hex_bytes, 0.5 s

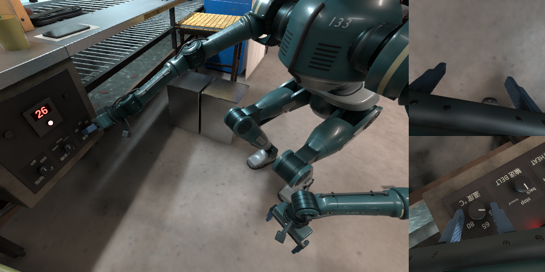R -428 499 559, -86 51 -7, -12 -34 -93, 49. L 288 696 252, 0 100 0, -51 0 86, 110. Camera 935, 2 68 73, 100 -3 0

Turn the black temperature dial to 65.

7FF80A8628008008008D7800800800800800800000
